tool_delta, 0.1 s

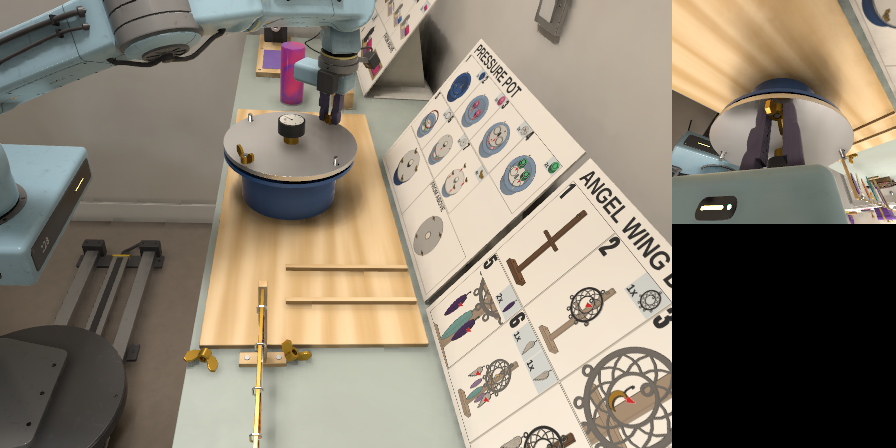R 31 413 865, 0 100 0, 87 0 -50, 14. Base. Camera 549, 5 60 79, 100 -8 0

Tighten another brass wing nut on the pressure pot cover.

R499501500500500518486 B500500500
